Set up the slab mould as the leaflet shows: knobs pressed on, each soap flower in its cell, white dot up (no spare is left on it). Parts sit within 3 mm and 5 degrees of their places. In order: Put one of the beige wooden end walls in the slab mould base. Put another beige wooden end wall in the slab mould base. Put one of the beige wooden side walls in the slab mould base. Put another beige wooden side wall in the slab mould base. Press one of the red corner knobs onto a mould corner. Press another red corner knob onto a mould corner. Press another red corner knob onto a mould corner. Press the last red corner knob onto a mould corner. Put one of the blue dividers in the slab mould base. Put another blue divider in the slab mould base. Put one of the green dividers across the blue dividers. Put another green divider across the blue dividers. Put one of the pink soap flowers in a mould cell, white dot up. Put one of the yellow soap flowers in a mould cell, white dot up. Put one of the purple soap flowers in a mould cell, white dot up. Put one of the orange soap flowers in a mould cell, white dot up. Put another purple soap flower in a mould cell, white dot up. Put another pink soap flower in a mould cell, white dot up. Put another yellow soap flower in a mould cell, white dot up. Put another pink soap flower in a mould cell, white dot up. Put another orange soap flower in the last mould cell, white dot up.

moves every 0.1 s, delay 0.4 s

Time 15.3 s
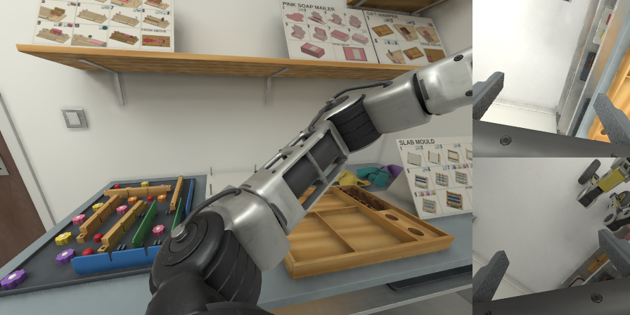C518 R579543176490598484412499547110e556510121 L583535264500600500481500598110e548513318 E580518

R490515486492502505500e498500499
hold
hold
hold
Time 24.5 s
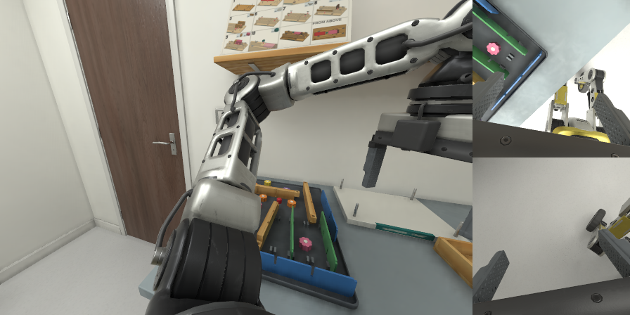C518 R570557163475588461416500554110e553508120 L564540299500600499519500402110e506503339 E580518

B510500490
B509500491
B507500492
B506500493
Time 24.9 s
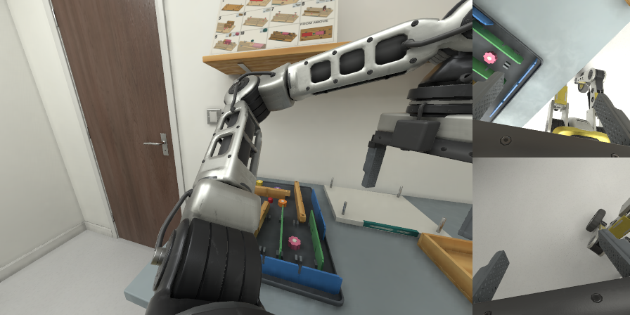C518 R570557163475588461416500554110e553508120 L564540299500600499519500402110e506503339 E580518

B505500495
B503500497
hold
hold
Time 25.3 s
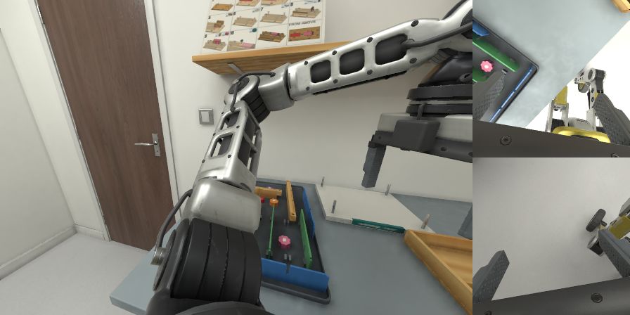C518 R570557163475588461416500554110e553508120 L564540299500600499519500402110e506503339 E580518

hold
hold
hold
hold
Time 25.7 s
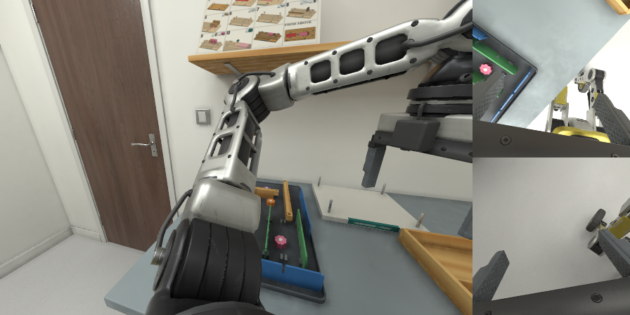C518 R570557163474588461416500554110e553508120 L564540299500600499519500402110e506503339 E580518

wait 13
B500500499
B500500490
B500500474
R500500499 B500500459
L501500499 B500500452
B500500457
B500500472
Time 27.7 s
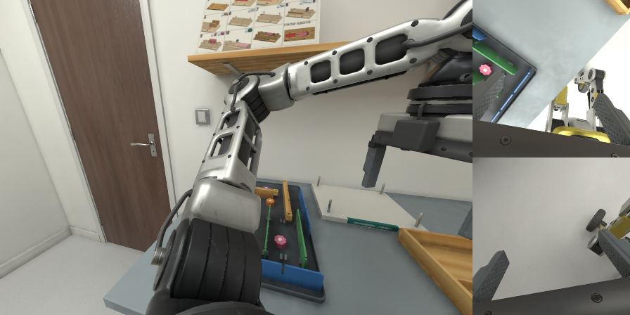C518 R570557163474588461416500554110e551508119 L564540299500600499519499402110e508503338 E580518

hold
R500500501 L499500501 B502500499
B504500500
hold
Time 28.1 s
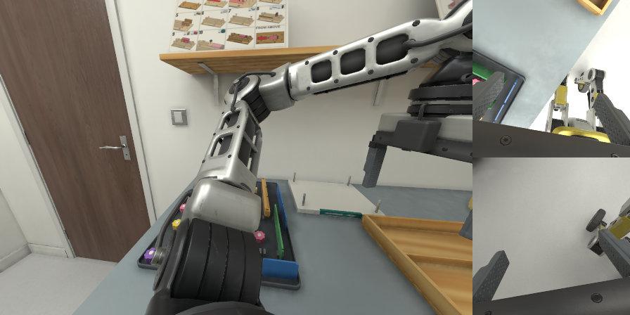C518 R570557163474588461416500554110e552508119 L564541299499600500519500402110e507503339 E580518

hold
hold
hold
hold
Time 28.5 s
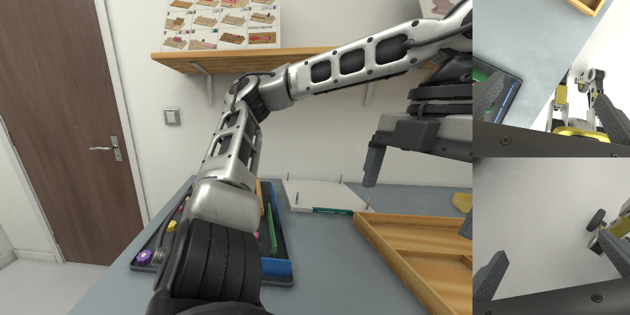C518 R570557163474588461416499554110e553508120 L564541299499600499519500402110e506503339 E580518

hold
hold
hold
hold
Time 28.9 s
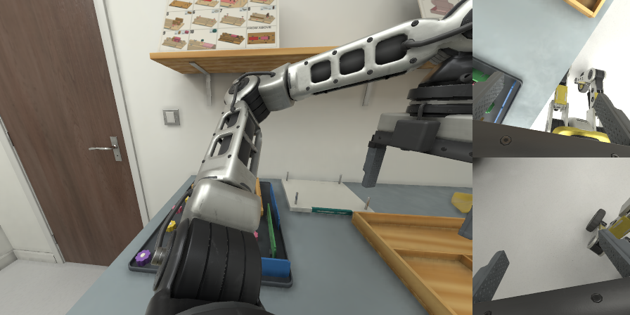C518 R570557163474588461416500554110e553508120 L564540299500600499519500402110e506503339 E580518

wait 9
B500500498
B500500489
B500500472
R500500499 B500500455
L501500499 B500500443
L501500499 B500500439
B500500442
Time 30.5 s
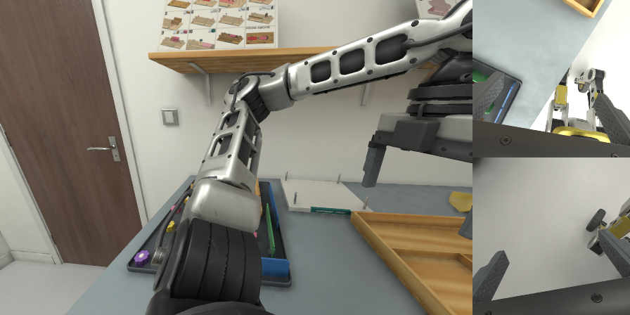C518 R570557163474588461416500554110e553508119 L564540299500600499519499402110e506503339 E580518

R499500500 B500500451
B500500465
R500500501 B500500483
R501500501 L499500501 B505500497
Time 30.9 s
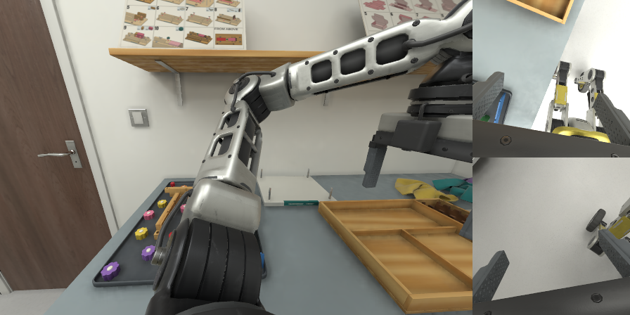C518 R570557163474588461416500554110e553508119 L564541299500600500519500402110e507503339 E580518

B515500502
B528500501
B539500500
B549500499
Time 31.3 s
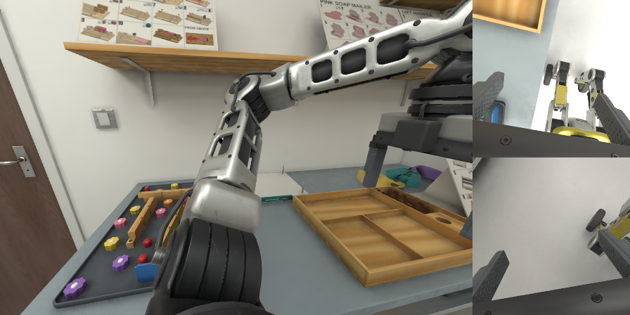C518 R570557163475588461416500554110e554508120 L564540299500600500519500402110e507503339 E580518

B556500499
B561500500
B563500500
B563500500
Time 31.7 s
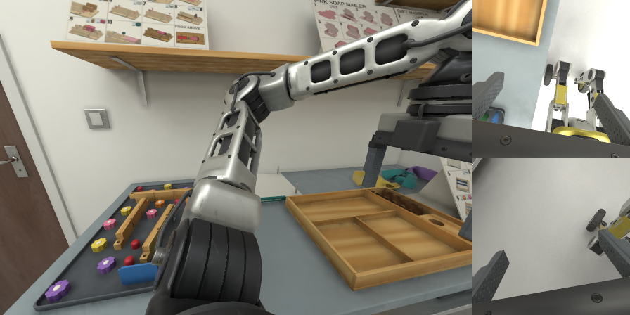C518 R570557163475588461416500554110e556508120 L564540299500600500519500402110e510503339 E580518

B560500500
B554500500
B545500500
B536500500
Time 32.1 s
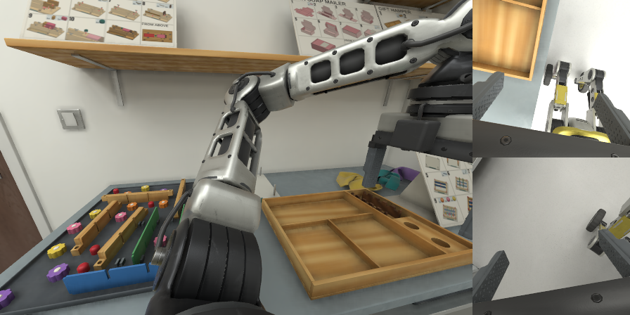C518 R570557163475588461416500554110e556508120 L564540299500600499519500402110e510503339 E580518

B525500500
B512500500
B503500505
R498499500 B499500520
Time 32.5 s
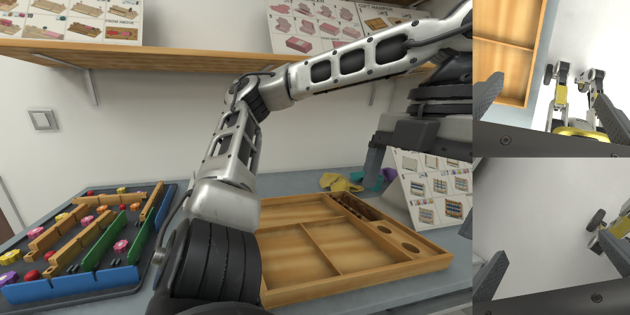C518 R570557163474588461416499554110e554508120 L564541299499600499519500402110e508503339 E580518

L499500501 B499500538
R501500502 B500500551
B501500556
B501500553
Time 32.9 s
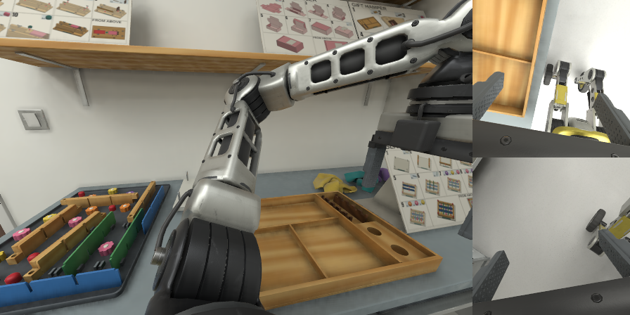C518 R570557163474588461416500554110e553508120 L564540299500600500519500402110e507503339 E580518

B500500541
B500500523
hold
R500500498 L501500499
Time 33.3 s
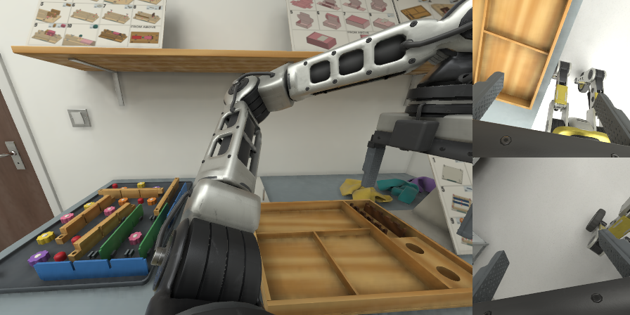C518 R571557163474588461416500554110e553508120 L564541299500600499519499402110e506503339 E580518

hold
hold
hold
hold
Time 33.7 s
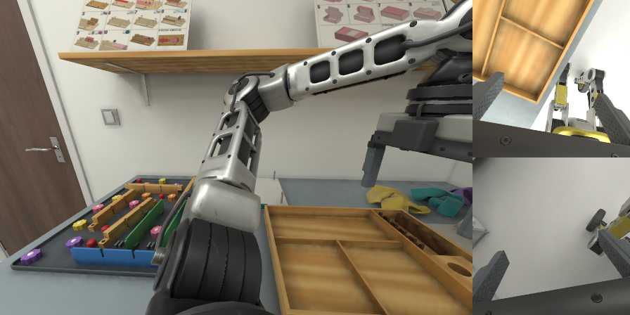C518 R570557163474588461416500554110e553508120 L564541299500600499519499402110e506503339 E580518

R500498500 L500498500
R500491500e500491500 L500491500e500491500
R500483500e500482500 L500482500e500482500
R500477500e500478500 L500477500e500478500
R500476500e500478500 L500476500e500478499
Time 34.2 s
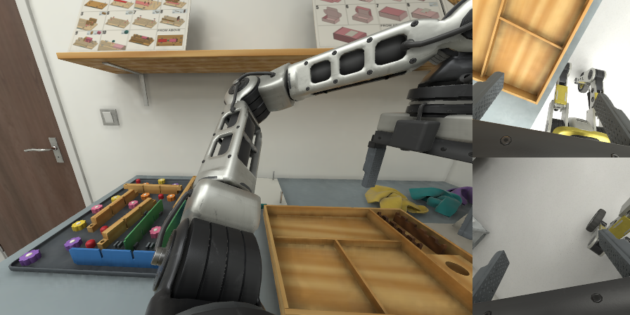C518 R570557163474588461416500554110e553508120 L564540299500600499519500402110e506503339 E580518

R500476500e500478500 L500477500e500478499
R500481500e500479500 L500481500e500480501
R500489500e501485500 L500489500e500485501
hold
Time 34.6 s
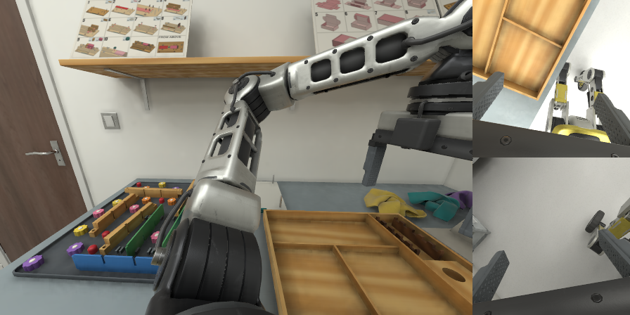C518 R570556163475588461416500554110e553507120 L564540299500600499519500402110e507502338 E580518

L500500500
R500500500
hold
hold
